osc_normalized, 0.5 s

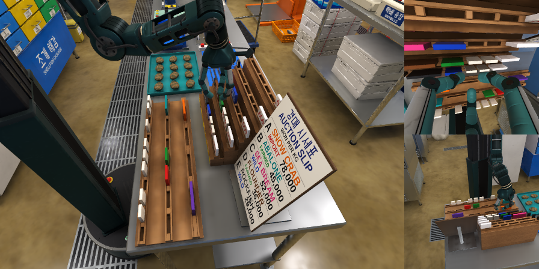R 423 -220 981, -12 -20 -97, -78 -59 22, 29, tips 0 -23 153, 20 11 153, -19 11 152. Base. Camera 115 -682 1411, 31 58 -75, 87 -49 -3

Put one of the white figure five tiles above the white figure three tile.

[-0.755, -0.011, -0.201, 0.012, -0.040, -0.005, 0.61, 0.000, 0.000, 0.000, 0.000, 0.000, 0.000, 0.000, 0.000, 0.000, 0.000, 0.000, 0.000]
